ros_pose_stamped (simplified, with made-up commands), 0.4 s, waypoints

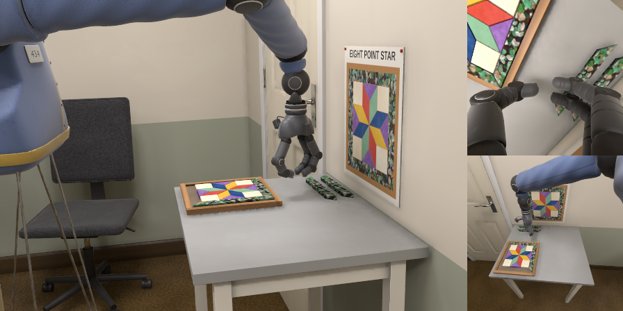R 797 84 58, -1 0 -100, 85 53 -1, 21, tips 0 -22 159, 15 21 160, -15 21 160. Base. Camera 536 -1298 446, 6 97 -22, 100 -7 -4
pose: {position: {x: 0.7966, y: 0.0843, z: 0.0581}, orientation: {x: -0.483, y: -0.875, z: 0.005, w: 0.004}}
gripper: {position: 0.0208}
thumb: {thumb_x: 0.0000, thumb_y: -0.0225, thumb_z: 0.1588}
index: {index_x: 0.0152, index_y: 0.0209, index_z: 0.1603}
middle: {middle_x: -0.0152, middle_y: 0.0209, middle_z: 0.1603}
base: {forward: 0.0000, left: 0.0000, turn_left: 0.000}

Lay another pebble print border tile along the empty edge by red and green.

pose: {position: {x: 0.8719, y: 0.1196, z: 0.0448}, orientation: {x: -0.669, y: -0.743, z: 0.001, w: -0.004}}
gripper: {position: 0.0206}
thumb: {thumb_x: 0.0000, thumb_y: -0.0224, thumb_z: 0.1588}
index: {index_x: 0.0152, index_y: 0.0207, index_z: 0.1603}
middle: {middle_x: -0.0152, middle_y: 0.0207, middle_z: 0.1604}
base: {forward: 0.0001, left: 0.0001, turn_left: 0.000}
